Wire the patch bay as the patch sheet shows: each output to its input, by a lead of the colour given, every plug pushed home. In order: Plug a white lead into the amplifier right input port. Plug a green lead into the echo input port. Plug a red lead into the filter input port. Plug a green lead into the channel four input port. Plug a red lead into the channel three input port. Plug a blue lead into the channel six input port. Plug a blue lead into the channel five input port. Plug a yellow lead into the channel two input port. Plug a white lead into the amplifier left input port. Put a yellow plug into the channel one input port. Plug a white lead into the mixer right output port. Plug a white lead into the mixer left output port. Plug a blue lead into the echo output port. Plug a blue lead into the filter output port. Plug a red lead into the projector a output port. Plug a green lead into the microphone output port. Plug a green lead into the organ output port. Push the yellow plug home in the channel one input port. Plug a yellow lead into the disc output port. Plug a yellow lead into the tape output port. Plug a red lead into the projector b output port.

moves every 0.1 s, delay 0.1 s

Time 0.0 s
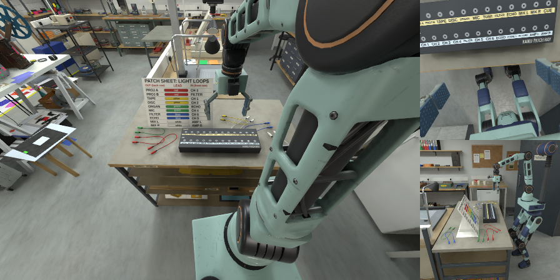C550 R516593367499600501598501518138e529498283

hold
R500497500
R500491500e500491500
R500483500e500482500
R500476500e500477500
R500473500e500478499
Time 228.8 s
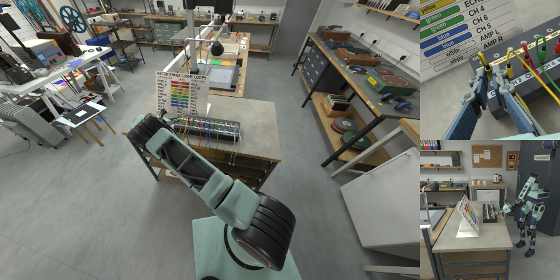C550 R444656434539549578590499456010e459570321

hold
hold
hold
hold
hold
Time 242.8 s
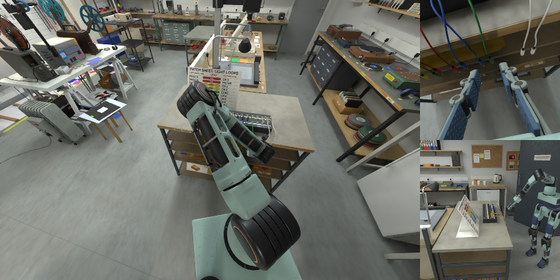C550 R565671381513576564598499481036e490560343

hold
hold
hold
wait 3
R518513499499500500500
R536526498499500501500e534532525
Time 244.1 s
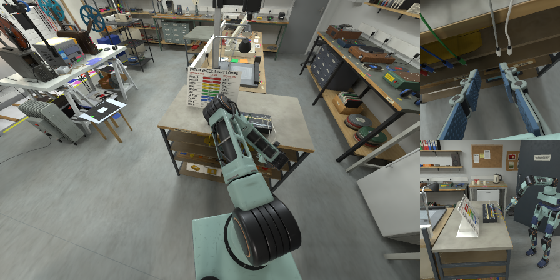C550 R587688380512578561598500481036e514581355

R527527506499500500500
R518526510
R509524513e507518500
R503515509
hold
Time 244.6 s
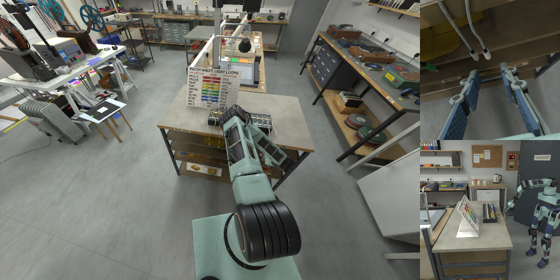C550 R597704385510579561598501482036e524592356

R500500500
hold
R500497502500501500488
R502498509
R504501517
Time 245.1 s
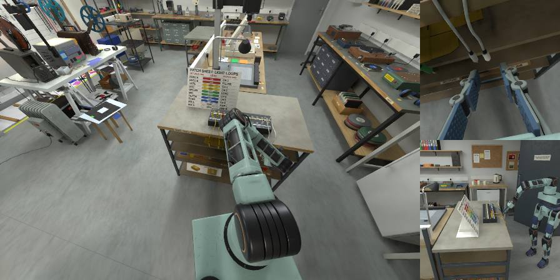C550 R598704386511579561598501481034e523592357

R505502519
R504501516
R502500509
hold
R500500500
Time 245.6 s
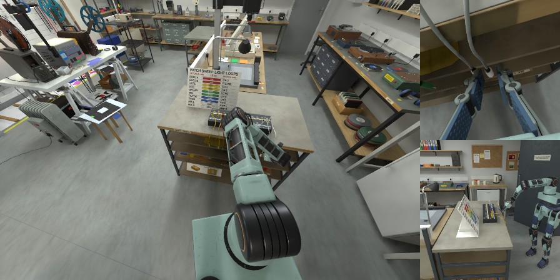C550 R600704394511579560598501481024e525591357

R500500500500500499476
hold
hold
hold
hold
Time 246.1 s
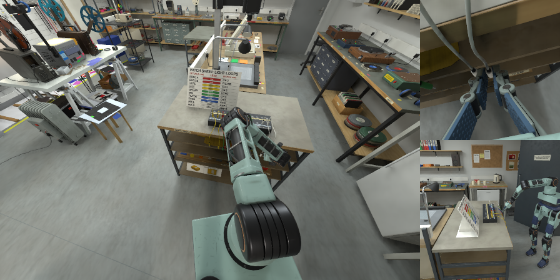C550 R600704394512579560598500481011e525591357

hold
hold
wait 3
R500502500
hold
R501502499
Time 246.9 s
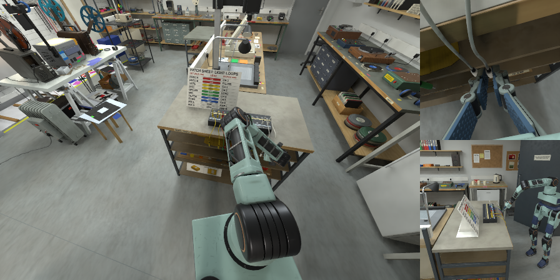C550 R599705394512579560598500481010e525592357

hold
R500500500
Re498501500
R499488498501500500500
R498470495504500499500e491484500
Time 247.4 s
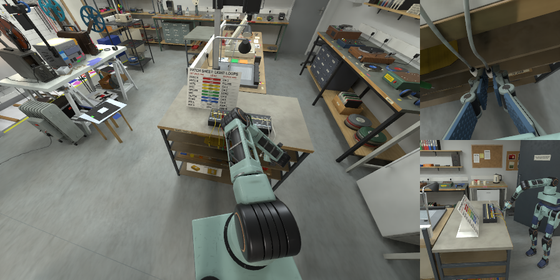C550 R600704393512579561598500481010e524590357

R498455494505500499500e490476499
R498449494504500499500e490466499
R498445496e491459496
R499441497e490455494
R498442499e489455491
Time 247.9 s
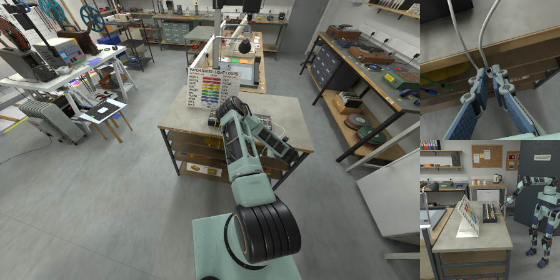C550 R599678390514575565598499480010e518572355

R497442501e489454487
R495440504e486453484
R493441506e484456481
R493447512e484462480
R493453519e486469482
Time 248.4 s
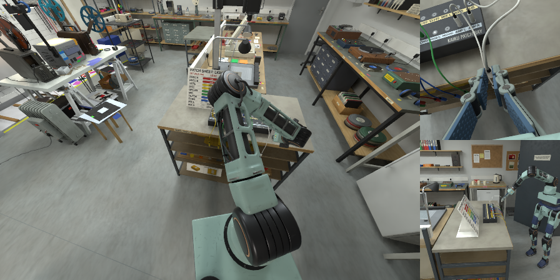C550 R596647392513575565598499480010e510548346

R495464527e490480487
R497473534e494490493
R498485540e498501500
R500493548e503509506
R501499552e507514510
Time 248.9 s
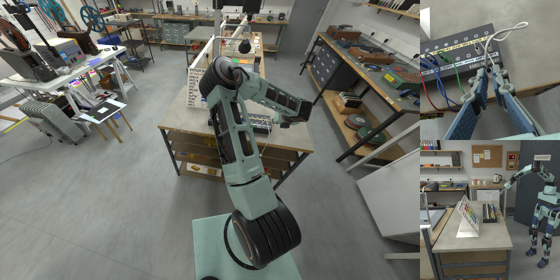C550 R594632409513575565598500481010e507544343

R501501553e509517511
R501503551e510520512
R501506548e512521512
R501511542e512522512
R501516538e513523511
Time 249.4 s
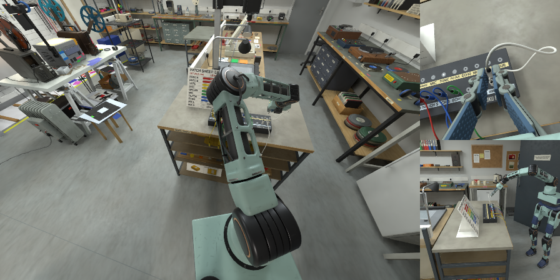C550 R594634437513575564598500481010e514555350

R502521529e512523510
R502525521e511523509
R502528514e509521507
R502529508e507520506
R502528504
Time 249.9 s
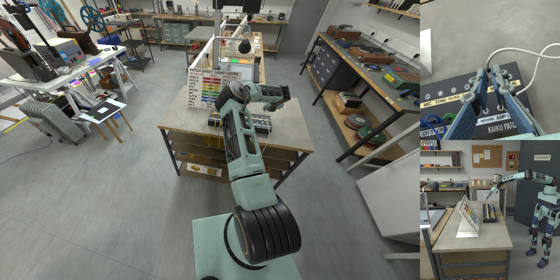C550 R595646449513575565598499481010e519567354

R501526501
R500518500
R500508500
hold
hold
